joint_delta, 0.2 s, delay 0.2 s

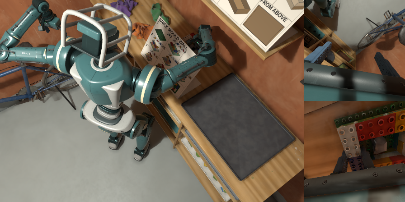R joints 95 40 -124 64 109 -65 55, 564 -340 51, 0 1 -100, 59 81 1, 31. L joints 91 115 -63 135 110 -110 23, 200 424 277, 0 0 -100, 0 100 0, 110. Torso joints 415. Base. Camera -430 -428 1320, 39 16 -91, 39 -92 0

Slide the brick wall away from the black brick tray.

R500499500500500500500491 L500500499499500500499500 B505507500
